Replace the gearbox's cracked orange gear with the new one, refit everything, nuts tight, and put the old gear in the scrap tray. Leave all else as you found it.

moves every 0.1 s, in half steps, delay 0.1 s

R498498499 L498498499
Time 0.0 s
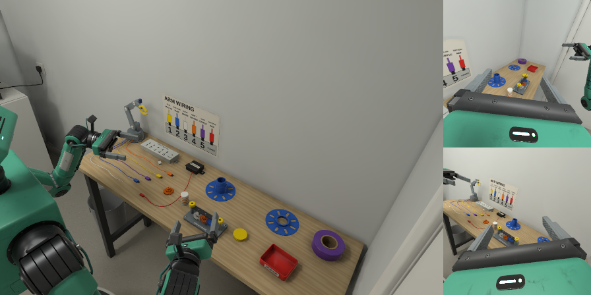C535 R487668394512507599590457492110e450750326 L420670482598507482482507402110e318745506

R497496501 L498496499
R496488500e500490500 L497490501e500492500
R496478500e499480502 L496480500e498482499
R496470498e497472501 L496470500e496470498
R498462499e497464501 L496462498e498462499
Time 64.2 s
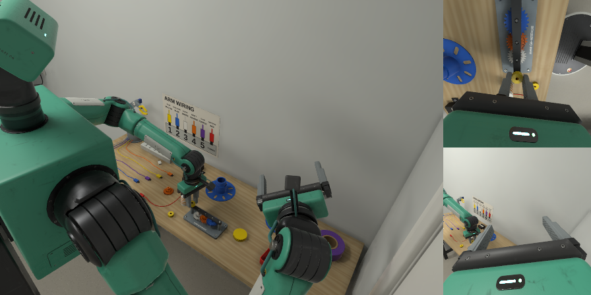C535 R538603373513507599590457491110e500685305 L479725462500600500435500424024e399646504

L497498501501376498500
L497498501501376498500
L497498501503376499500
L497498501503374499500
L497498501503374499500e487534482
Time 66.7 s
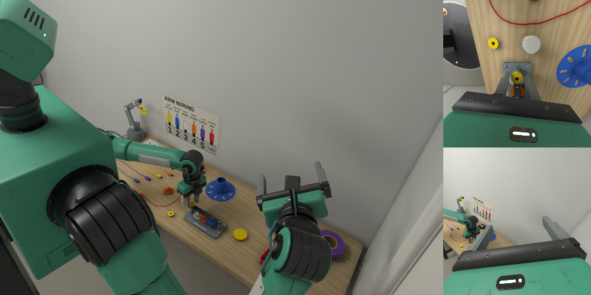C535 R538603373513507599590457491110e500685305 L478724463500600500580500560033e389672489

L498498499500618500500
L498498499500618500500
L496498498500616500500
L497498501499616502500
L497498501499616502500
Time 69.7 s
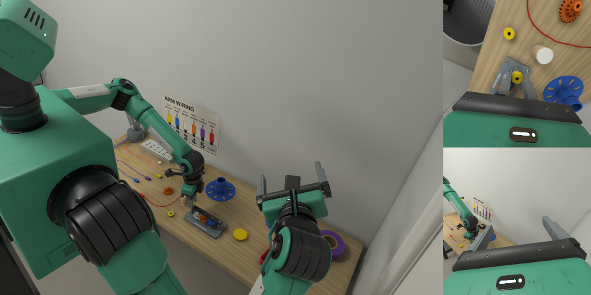C535 R538603373513507599590457491110e500685305 L479725462500600500530500595025e409627507

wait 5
L498496499500452500500e501504498
L498496499500404500500
L498496499500380500500
L498496499501380498500
L498496499501380498500
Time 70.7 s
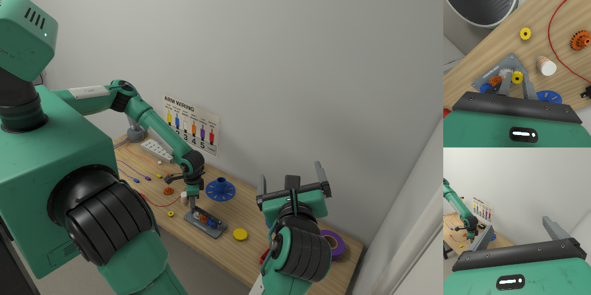C535 R538603373513507599590457491110e500685305 L479725462500600500476500597025e407629507

L498496499501380498500
L496496498501380498500
L496496498500380500500
L496496498500380500500
L496496498501380498500
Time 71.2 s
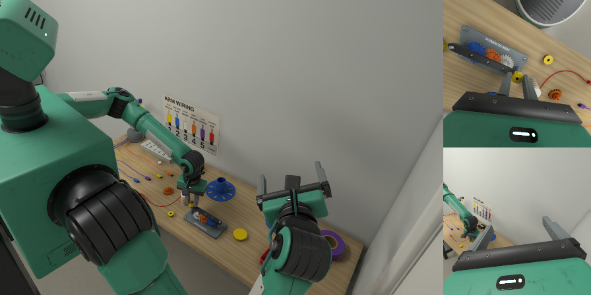C535 R538603373513507599590457491110e500685305 L479725463500600501403500525025e403637506

L498496499501382498500
L498496499501380498500
L498496499499380497500
L498496499501380498500
L498496499501382498500
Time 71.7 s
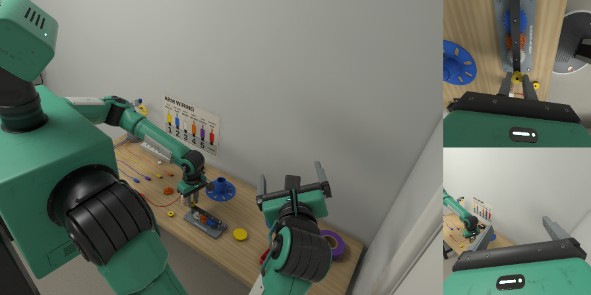C535 R538603373513507599590457491110e500685305 L479724463500600500433500426025e399645505

L498496499501380498500e487528491
L498496499501380498500
L498496499501380498500
L498496499503380499500
L498496499503380499500
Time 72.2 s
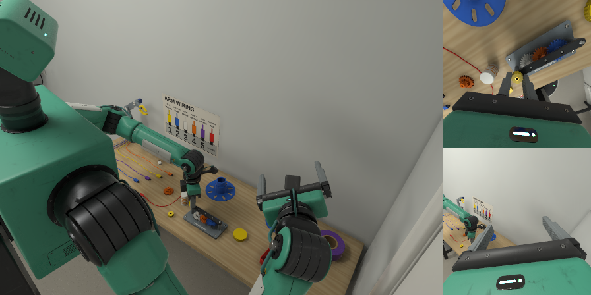C535 R538603373513507599590457491110e500685305 L479724462500600500533500406025e395653502

L498496499503382499500
L496496498503382499500
L496496498501380498500
L496496498500380500500
L496496498500380500500
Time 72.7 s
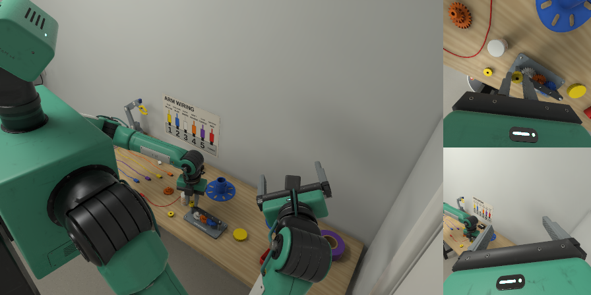C535 R538603373513507599590457491110e500685305 L479724462500600500599500485025e391663496

L496496498501380498500
L496494500500380500500
L496494500501390498500
L497498501500430500500
L498498499500472500500
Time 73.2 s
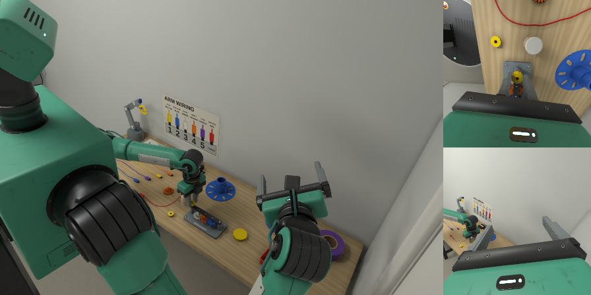C535 R538603373513507599590457491110e500685305 L478724463500600500568500573025e388674487

L499498502
hold
hold
hold
L496486500
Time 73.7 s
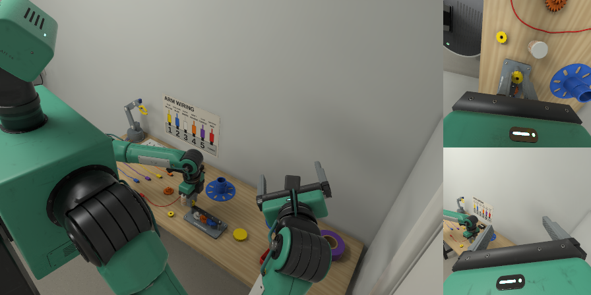C535 R538603373513507599590457491110e500685305 L478724463500600500551500586025e388675486

L494474503
R495500504498500499500 L482464513503502499500
R497504510496500498495 L466466525505502498500
R495514522492498498500 L445478543509504496500
R491526534488496498490 L428492557509506496500
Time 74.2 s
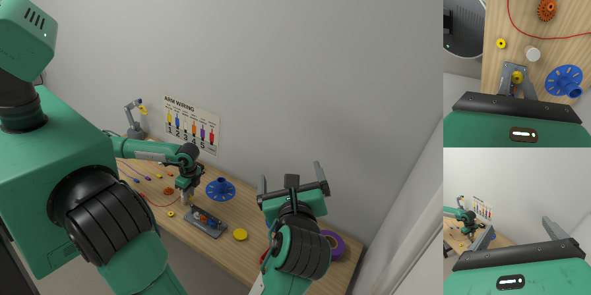C535 R538604375513509599590456492105e501685305 L474717466501600503552497585025e385674489

R484540546483496498500 L418498567512506495500
R482554554477496497492 L414498571512506495500
R478570561474494497500 L411498572514508496500e400466537
R476584565472492496492 L411498572514508496500e400460534
R474596565472490496500 L413498573514506496500e399458527
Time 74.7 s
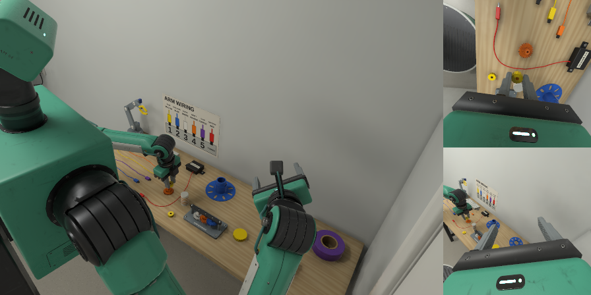C535 R534618389508526596589454505083e500684302 L452717484506599514557485581025e361668498

R473606563472490496492 L411498572514506496500e399456518
R469618561471490498500 L411498572514506496500e398452513
R466624559471490498492 L412496570514506496500e399448509
R464628558471488498500 L412496570514506496500e404442505
R462628557474488497491 L414498571514506496500e406438501
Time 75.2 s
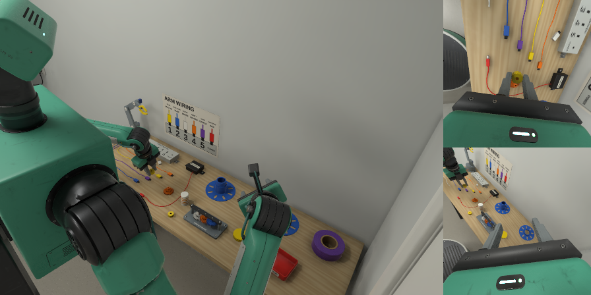C535 R528645404501547588586455523066e495687301 L432716501511596524560474576025e334656503

R461628556473486499500 L414498570514506496500e413436496
R460628553473486499492 L417498569514506496500e420436493
R458622552473486499500 L427496558513506498500e434444492
R456618551475486500492 L444496545510504499500e451454494
R459608551475486500500 L465498527505502498500
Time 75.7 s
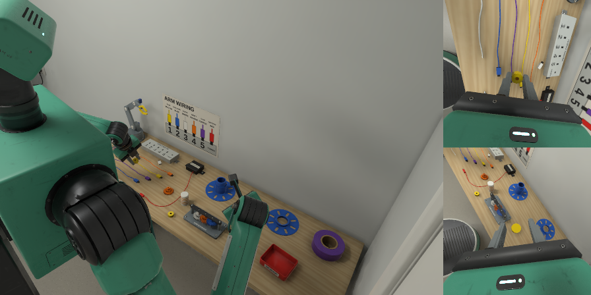C535 R516682420491569572581463545042e491690305 L409716520515592536564463568025e313639502

R457600550476484503497e502514556 L482498513503502499500
R457590550476484503500e502514563
R457580550476484503500e505512566 L498498499
R457570550476484503500
R457560550478484504500
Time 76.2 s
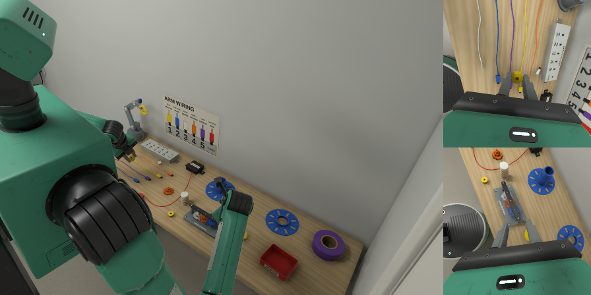C535 R505706434480582553574476563038e491694320 L405716523516591537564462566025e308635501

R459548551478484504500
R460540549478484504500e509500584
R464530546479484505500e504498584
R466522541481484506500
R474512531486488504500
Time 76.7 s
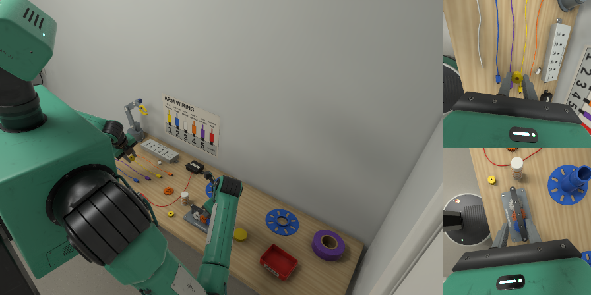C535 R494718448470590532564493577038e493694340 L405716523516591537564462566025e308635501

R481506522491492504500
R490502510495496502500 L500498496
R495500504
R498500499
hold
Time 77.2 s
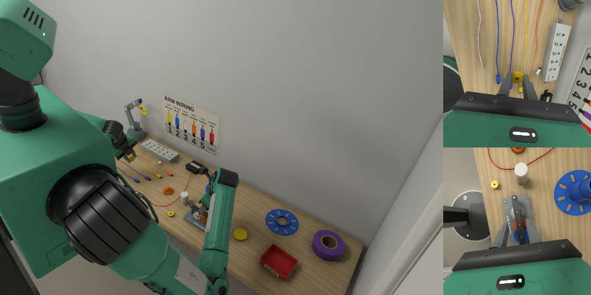C535 R490720452467591525559500580038e494693350 L405716523516591537564462566025e308635501

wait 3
R500498496 L502498496
R501496494
L502496496
hold
hold
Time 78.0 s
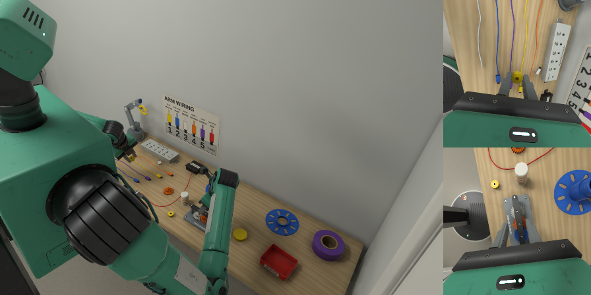C535 R490719452467591525559500580038e494693349 L406716523516591537564462566025e309635501

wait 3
R500504500
R502510501499498502500
R502520501
R502526501501498503500
R500528500
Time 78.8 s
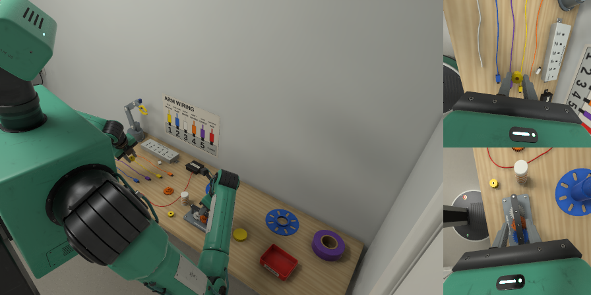C535 R491723452466591524559501581038e494693350 L406716523516591537564462566025e309635501

R501524498e490504501
R501516498
R499508497
hold
hold
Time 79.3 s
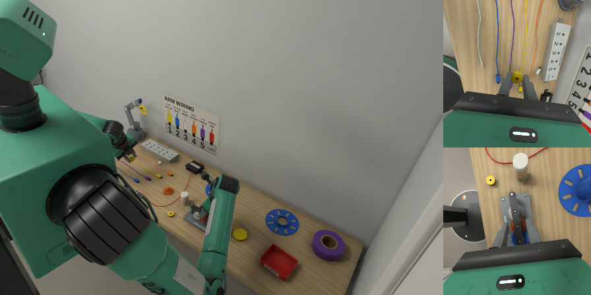C535 R490728453465591524558501581038e493693349 L406716523516591537564462566025e309635501

R501498498501500498468
hold
hold
hold
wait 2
R500490496
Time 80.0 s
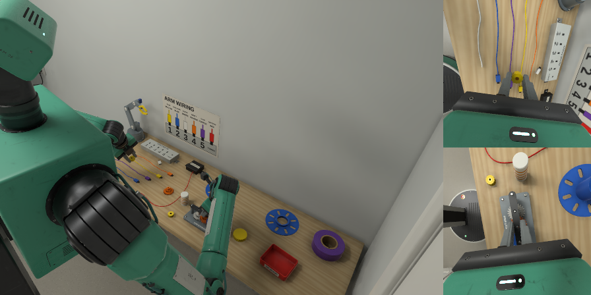C535 R491728453466591524558500581015e493693349 L406716523516591537564462566025e309635501

R500480496
R501466498
R505456498
R516460500
R530472503e516490518
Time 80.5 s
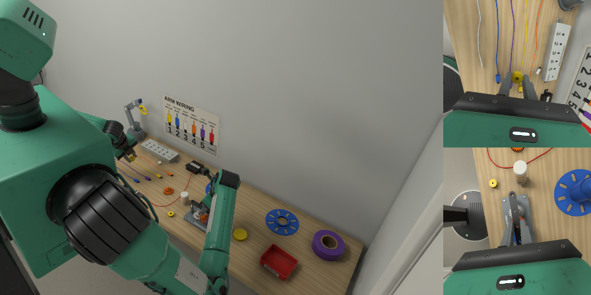C535 R491721453466591524558500581015e495692350 L406716523516591537564462566025e309635501

R551484507e521486520
R568492509e529480522 L501498498
R583498511e535474524
R589502512500500500500e536472526
R585512512
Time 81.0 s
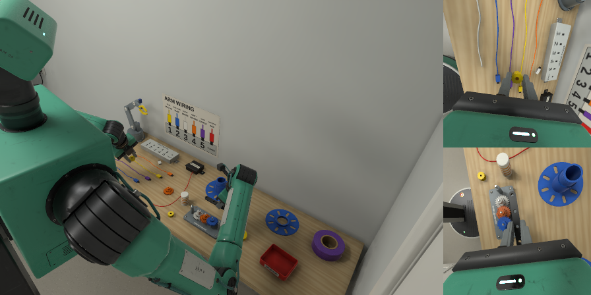C535 R508718456466591524558500581015e501688354 L406716523516591537564462566025e309635501

R574526510
R553546506
R533560502
R514568499
R505564498e485508510
